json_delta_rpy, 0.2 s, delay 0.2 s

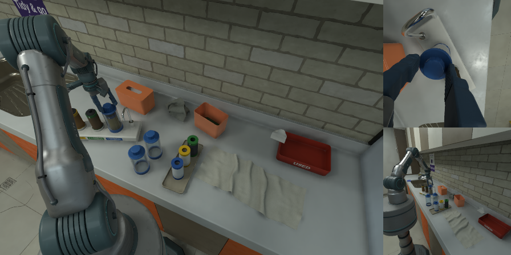R 427 470 206, 0 0 -100, -95 30 0, 56. Base. Camera 49 -263 901, 56 33 -76, 53 -85 1

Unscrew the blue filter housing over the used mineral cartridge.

{"arm": {"position": {"x": 6.0, "y": 5.3, "z": -0.7}, "rotation": {"roll": 0.1, "pitch": -0.2, "yaw": -16.7}}}
